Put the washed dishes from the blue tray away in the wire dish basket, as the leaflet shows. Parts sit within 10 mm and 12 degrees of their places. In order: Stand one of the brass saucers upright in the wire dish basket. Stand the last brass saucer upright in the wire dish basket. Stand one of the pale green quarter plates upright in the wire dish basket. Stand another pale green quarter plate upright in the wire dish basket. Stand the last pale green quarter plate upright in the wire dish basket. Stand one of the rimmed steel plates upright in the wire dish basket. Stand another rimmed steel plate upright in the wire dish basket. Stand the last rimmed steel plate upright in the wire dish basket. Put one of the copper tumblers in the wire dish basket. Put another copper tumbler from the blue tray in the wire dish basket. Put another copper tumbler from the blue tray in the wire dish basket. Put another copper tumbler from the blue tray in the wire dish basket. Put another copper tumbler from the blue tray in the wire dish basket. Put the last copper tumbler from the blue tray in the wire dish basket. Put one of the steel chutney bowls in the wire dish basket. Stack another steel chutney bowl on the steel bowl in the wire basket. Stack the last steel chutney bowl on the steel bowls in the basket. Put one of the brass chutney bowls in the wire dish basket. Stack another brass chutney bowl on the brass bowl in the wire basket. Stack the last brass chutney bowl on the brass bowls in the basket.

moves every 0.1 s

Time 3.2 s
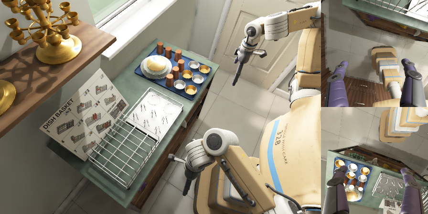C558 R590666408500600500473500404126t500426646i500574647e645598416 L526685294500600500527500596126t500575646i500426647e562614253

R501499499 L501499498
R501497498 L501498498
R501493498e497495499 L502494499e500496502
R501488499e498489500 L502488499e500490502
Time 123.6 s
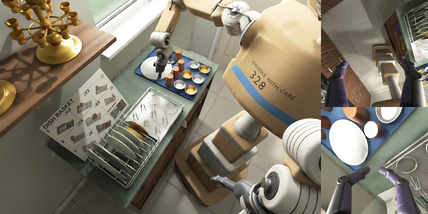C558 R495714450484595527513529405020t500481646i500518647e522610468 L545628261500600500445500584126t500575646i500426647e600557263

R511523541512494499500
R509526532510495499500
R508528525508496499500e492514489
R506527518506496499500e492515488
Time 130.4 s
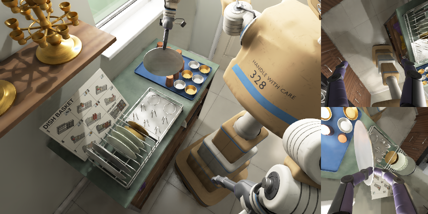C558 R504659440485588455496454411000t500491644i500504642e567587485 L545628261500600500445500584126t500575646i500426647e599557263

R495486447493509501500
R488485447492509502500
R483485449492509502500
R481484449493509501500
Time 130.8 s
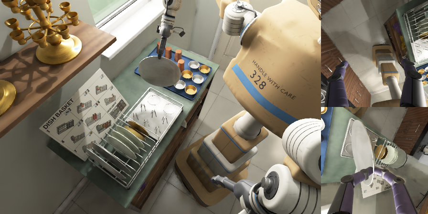C558 R497653418477583449485446417000t500491644i500504643e560591485 L545628262500600500445500584126t500575646i500426647e599557263

R481483451493509501500e461511492
R481484452493509502500e460513490
R481484452493509502500e458509487
R482484452493510502500
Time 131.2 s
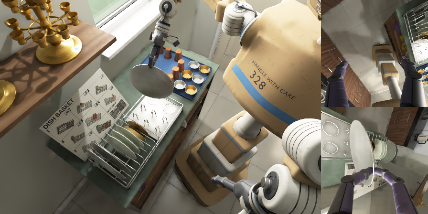C558 R487647397468578445475438426000t500491644i500504643e543596481 L544628261500600500445500584126t500575646i500426647e600557263

R481484451493510502500
R480486452493508502500
R479488453494507502500
R478490452495507501500
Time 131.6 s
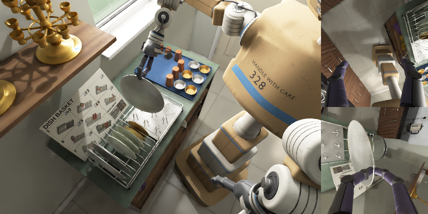C558 R477642376461572443468431435000t500491644i500504643e522600468 L544628261500600500445500584126t500575646i500426647e600557263

R476491452496506501500
R475493453497504502500e465505454
R474495454498503502500e471504455
R473497454499503501500e474504453
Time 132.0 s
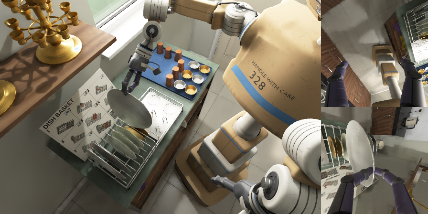C558 R465640355457569442465428440000t500491644i500505643e506602449 L544628261500600500445500584126t500575646i500426647e600557263

R473499455499502501500e480502452
R472499454499502502500
R472499455499502502500
R474502459499502501500
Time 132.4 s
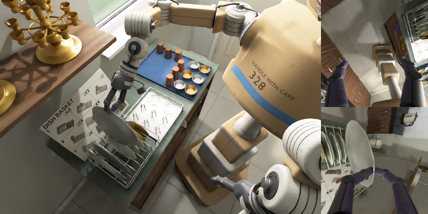C558 R452641335456569443463428442000t500491644i500505643e499603428 L544628261500600500445500584126t500575646i500426647e600557263

R478508464
R486518477499501502500
R493528490
R499533499
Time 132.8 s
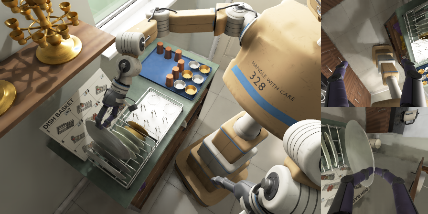C558 R446650326455568443463427443000t500491644i500505643e498607417 L544628261500600500445500584126t500575646i500426647e600556263

R501533501
R501525501
R502516501
R502507501
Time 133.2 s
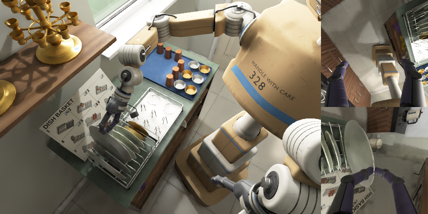C558 R446661326454568443463427443000t500491644i500505643e499614418 L544628261500600500445500584126t500575646i500426647e600556263

hold
hold
R503498500
hold
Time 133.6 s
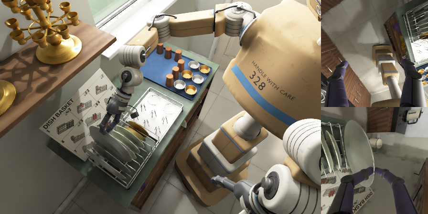C558 R446661326454568443463427443000t500491644i500505643e499614419 L544628261500600500445500584126t500575646i500426647e600556263

R502498500
hold
R502497501502501499500
R503496503504502497500
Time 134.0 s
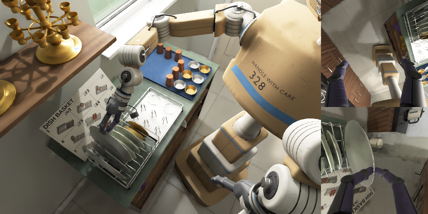C558 R446661327454569444462428442000t500491644i500505643e499614418 L544628261500600500445500584126t500575646i500426647e600557263

R504496504505501497500
R503497503504501498500
hold
hold
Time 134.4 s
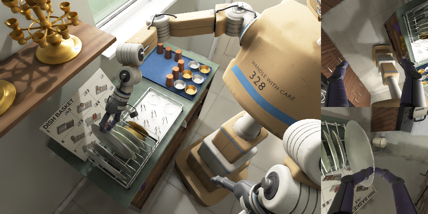C558 R446661328456573448459432439000t500491644i500505643e498611415 L544628261500600500445500584126t500575646i500426647e600556263

R503497500501500500500
hold
hold
hold
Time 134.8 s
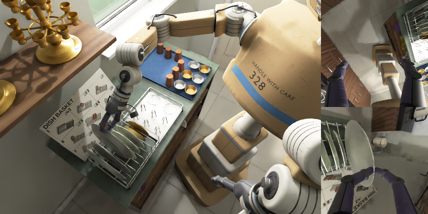C558 R447661328456574449459433439000t500491644i500505643e498611415 L544628261500600500445500584126t500575646i500426647e600556263

hold
hold
hold
R503498501
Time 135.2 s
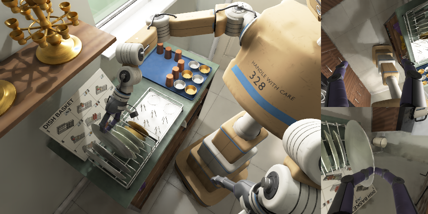C558 R447661328456574449459433439000t500491644i500505643e498611415 L544628261500600500445500584126t500575646i500426647e600556263

hold
hold
hold
R502505498
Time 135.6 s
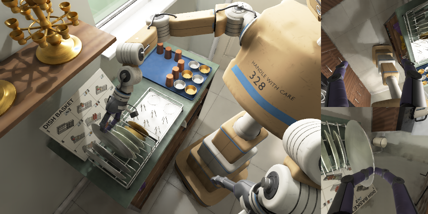C558 R447661328456574449459432439000t500491644i500505643e498611415 L544628261500600500445500584126t500575646i500426647e600556263

R502513496
R502519497e501507494
R502522500t500525484i500470480
R502526500
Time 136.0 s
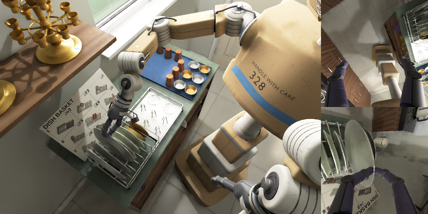C558 R447671327456574449459433439000t500491644i500505643e499614414 L544628261500600500445500584126t500575646i500426647e600556263

R502530500
R501528498
R501524497
R500521497
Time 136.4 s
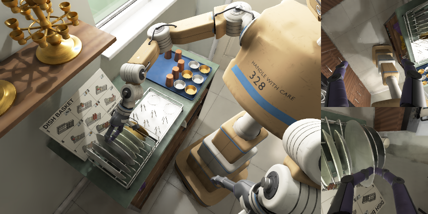C558 R446684326456574449459433438000t500491644i500505643e500621413 L544628261500600500445500584126t500575646i500426647e600556263

R500520497
R501513498
R502508499t500519489i500476486
R502502499t500507497i500491496
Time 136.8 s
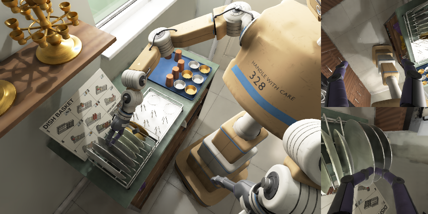C558 R445689325456574449459433439000t500491643i500505644e501625411 L544628261500600500445500584126t500575646i500426647e600556263

Rt500499500i500501500
Rt500497500i500503500
Rt500497500
hold
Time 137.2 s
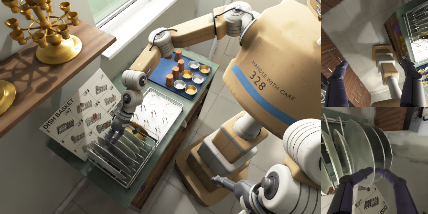C558 R445690325456574449459433439004t500488644i500508644e501625410 L544628261500600500445500584126t500575646i500426647e600557263

hold
Rt500501500
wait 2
R503491502
R504484503t500499500i500501500
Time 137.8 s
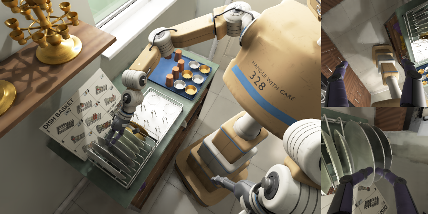C558 R446689326456574449459433439004t500488644i500509644e501625411 L544628261500600500445500584126t500575646i500426647e600557263

R506476505
R507471506e496486507
R507471506t500497501i500505501e496484506
R505475505t500496501i500506502
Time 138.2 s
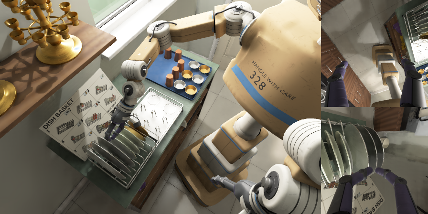C558 R448678328455573449459432439006t500487644i500510644e500619416 L544628261500600500445500584126t500575646i500426647e600556263

R504482503t500495501i500506502
R504487501t500497501i500505502
R503492501t500498501
hold
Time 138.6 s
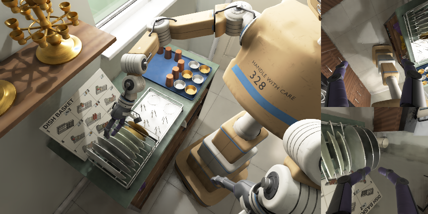C558 R449673329456574449459432439017t500483645i500517646e499617417 L544628261500600500445500584126t500575646i500426647e600556263

R502498500
hold
B499500500
B492496499
B480489496
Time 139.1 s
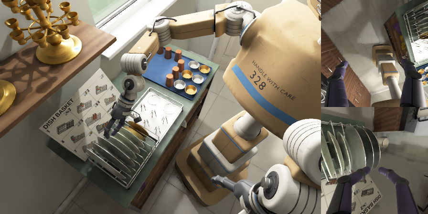C558 R449673330456574449459433439018t500482646i500517647e500617418 L545628262500600500445500584126t500575646i500426647e601556264

B467483494
B458479493
B453477492
B454477492
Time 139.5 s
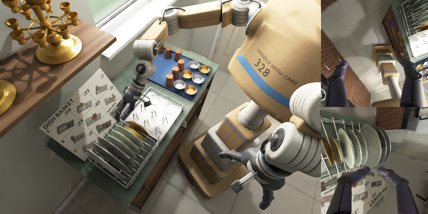C558 R459672351454573450458432440018t500482646i500517647e511617438 L553627281500600500447500585126t500575646i500426647e609556280

B462481493
B474487495
B488494497
hold
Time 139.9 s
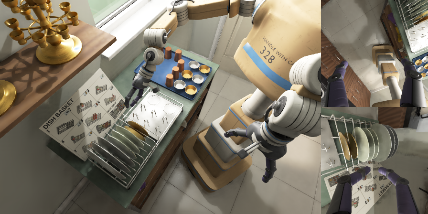C558 R465672364454573450457432440018t500482646i500517647e519617448 L559628294500600500448500586126t500575646i500426647e613557292

hold
hold
hold
hold
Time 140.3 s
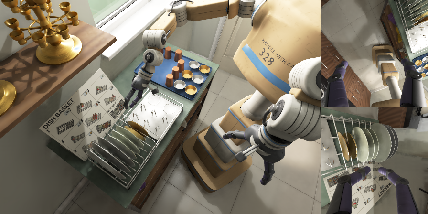C558 R465673364454574450457433440018t500482646i500517647e519617450 L558628293500600500448500586126t500575646i500426647e613556292

hold
hold
hold
hold
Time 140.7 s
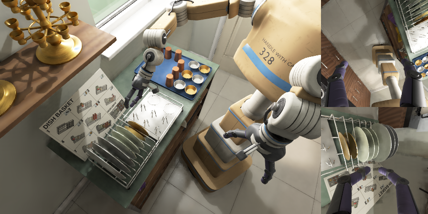C558 R465673364454574450457433440018t500482646i500517647e519617450 L558628293500600500448500586126t500575646i500426647e613556292

R507501509502498501500t500498500i500502500
R512505519504495502500t500497500i500504500
R517509528506493503500t500497500
R520513535508491503500t500496500i500504500
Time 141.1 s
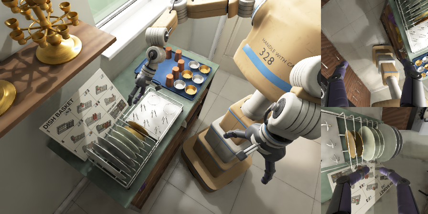C558 R469675371455575452462435434024t500480646i500520647e520617457 L558628293500600500448500586126t500575646i500426647e613556292

R523515539510490503500
R524516542511489504500t500496500i500504500
R525516543511488504500
R526517544511488503500t500496500i500505500
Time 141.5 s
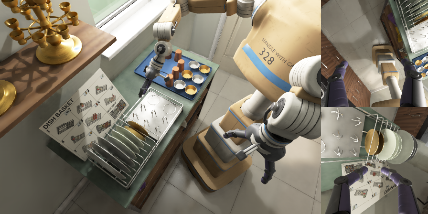C558 R478683389458579457478444420032t500475646i500524647e524617472 L558628293500600500448500586126t500575646i500426647e613556292

R525516543511489504500
R524516543511489504500t500496500i500505500
R525516543511488504500t500497500i500503500
R525516542510488503500t500495500i500504500
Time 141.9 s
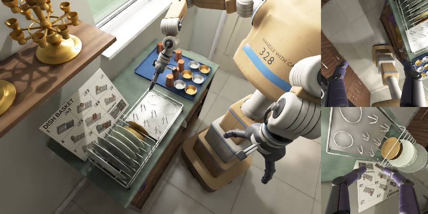C558 R489690408459583463496458410041t500471646i500529647e532615486 L558628293500600500448500586126t500575646i500426647e613556292

R525516542510489503500t500497500
R524516542510489504500t500496500i500504500
R525516543511489504500t500497500
R525516543511489504500t500496500i500505500
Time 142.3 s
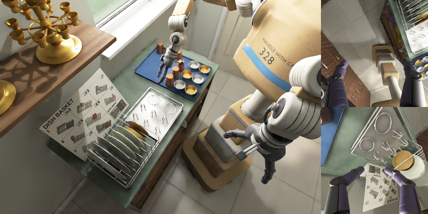C558 R499698427460587469513472405049t500467646i500532647e540611497 L558628293500600500448500586126t500575646i500426647e613556292

R525517544511488504500t500497500
R525516543510489504500t500496500i500505500
R525516542510489504500
R524516541510489504500t500496500i500504500
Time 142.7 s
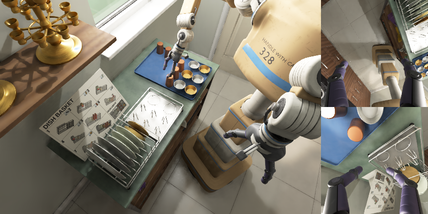C558 R509706446460589477531489405058t500462646i500537647e549606504 L558628293500600500448500586126t500575646i500426647e613557292

R521516535509490504500
R517516528507493503500
R510514516504496502500
R504512505
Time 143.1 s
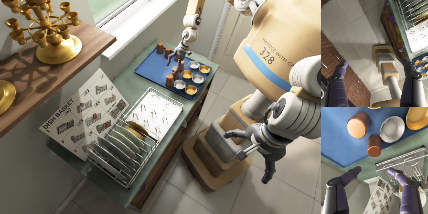C558 R516713458459589481541500409063t500460646i500540647e551605506 L558628293500600500448500586126t500575646i500426647e613557292

R502507501
hold
hold
hold
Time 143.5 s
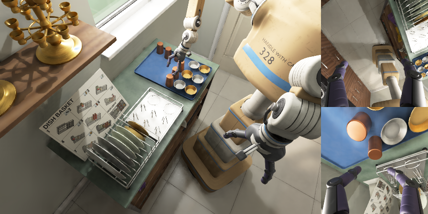C558 R516716459459589481541500409063t500460646i500540647e550606505 L558628293500600500448500586126t500575646i500426647e613557292

R502508499
R501518499
R500524499
R500527499
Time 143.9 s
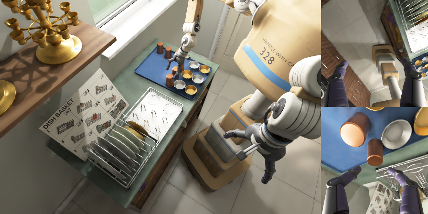C558 R515724459459589481541500409063t500460646i500540647e548612503 L558628293500600500448500586126t500575646i500426647e613557292

R501526500e491522488
R501523500e491519488
R501516499
R502511499
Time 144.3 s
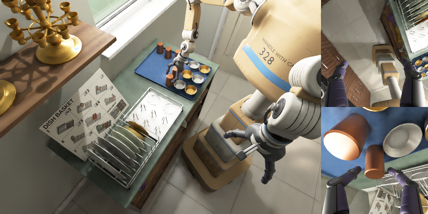C558 R515734458459589481541500409063t500460646i500540647e545620499 L558628293500600500448500586126t500575646i500426647e613557292

hold
R501500500
hold
Rt500512500i500488500
hold
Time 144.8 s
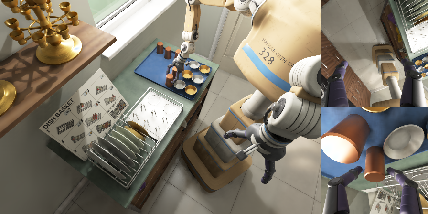C558 R515735459459589481541500409053t500466646i500535647e545621498 L558628293500600500448500586126t500575646i500426647e613557292

Rt500511500i500489500
Rt500503500i500494499
Rt500507498i500488497
Rt500512496i500480494
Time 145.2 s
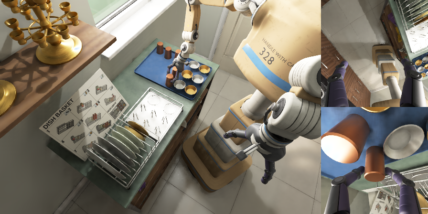C558 R515735459459589481541500409044t500470646i500530647e545621498 L558628293500600500448500586126t500575646i500426647e613557292

Rt500513496
Rt500514496i500479494
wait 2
R502489499
R501478498
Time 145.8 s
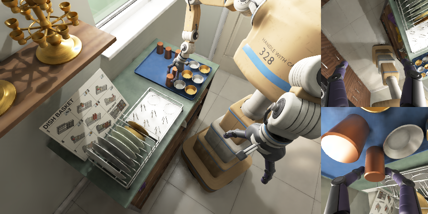C558 R515734458459589481541500409043t500470646i500530646e545620499 L558628293500600500448500586126t500575646i500426647e613557292

R497467495
R493462489
R484465477
R477473467
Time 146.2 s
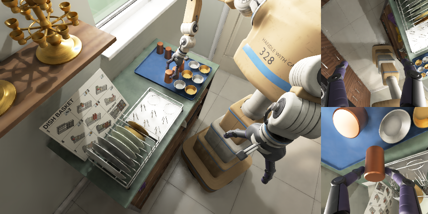C558 R511720453458589481541500409043t500470646i500530646e547612502 L558628293500600500448500586126t500575646i500426647e613557292

R472483461
R470490459
R470493459
R470493459
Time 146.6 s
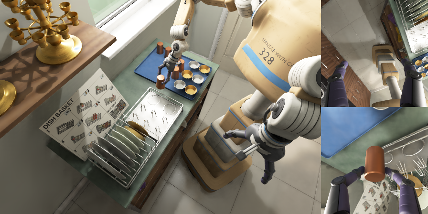C558 R498715436459589481541500409043t500470646i500530646e538617493 L558628293500600500448500586126t500575646i500426647e613557292

R472493459e475511465
R471492457
R470492457
R471493459
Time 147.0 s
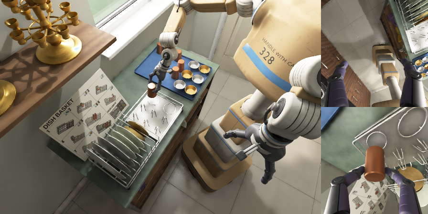C558 R485713418459589481541500409043t500470646i500530646e529622478 L558628293500600500448500586126t500575646i500426647e613556292

R470492458
R471492458
R472493459
R472493460
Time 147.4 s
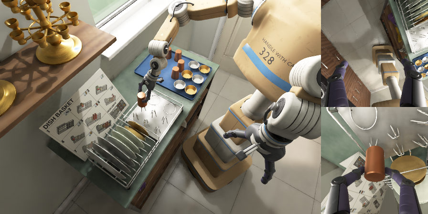C558 R471711400459589481541500409043t500470646i500530646e522624459 L558628293500600500448500586126t500575646i500426647e613556292

R476496465
R482500473
R490505485
R497508495
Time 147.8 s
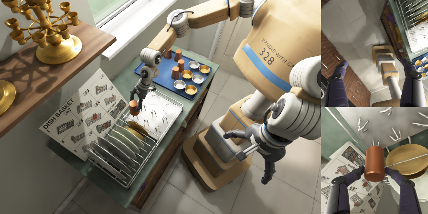C558 R462711388459589481541500409043t500470646i500530646e521626443 L558628292500600500448500586126t500575646i500426647e613556292

R501505500
hold
R502499500
hold
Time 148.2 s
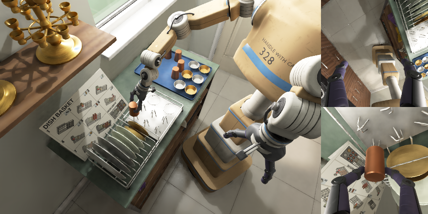C558 R462713388459589481541500409043t500470646i500530646e522627441 L558628293500600500448500586126t500575646i500426647e613556292

hold
hold
R503506500
R503516500
